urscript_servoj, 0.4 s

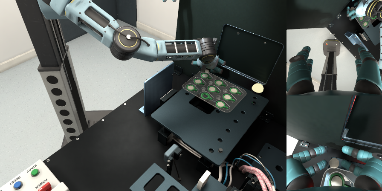R joints 52 26 -52 49 -95 55 -147, 651 -165 143, 32 54 -77, 86 -51 0, 31, tips 19 -24 109, 19 23 109, -19 23 109, -19 -23 109. L joints 102 0 -79 71 -82 104 -17, 453 -64 443, 0 0 -100, 0 -100 0, 112, tips 19 66 131, 19 -66 131, -19 -66 131, -19 66 131. Torso joints 835. Camera 329 -1003 786, 2 72 -70, 100 -3 -1
servoj([0.9069, 0.4582, -0.9101, 0.8638, -1.6498, 0.9656, -2.5656]) # right
rq_move(183) # right
set_thumb([0.019, -0.024, 0.109]) # right
set_index([0.019, 0.023, 0.109]) # right
set_middle([-0.019, 0.023, 0.109]) # right
set_ring([-0.019, -0.023, 0.109]) # right
servoj([1.7832, 0.0077, -1.3789, 1.2471, -1.4274, 1.8192, -0.2929]) # left
rq_move(0) # left
set_thumb([0.019, 0.066, 0.131]) # left
set_index([0.019, -0.066, 0.131]) # left
set_middle([-0.019, -0.066, 0.131]) # left
set_ring([-0.019, 0.066, 0.131]) # left
set_torso([0.835])

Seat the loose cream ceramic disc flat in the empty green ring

servoj([0.9046, 0.4514, -0.9156, 0.8523, -1.6584, 0.9545, -2.5611]) # right
rq_move(180) # right
set_index([0.019, 0.025, 0.110]) # right
set_middle([-0.019, 0.026, 0.109]) # right
set_ring([-0.019, -0.025, 0.110]) # right
servoj([1.7831, 0.0061, -1.3793, 1.2436, -1.4278, 1.8192, -0.2948]) # left
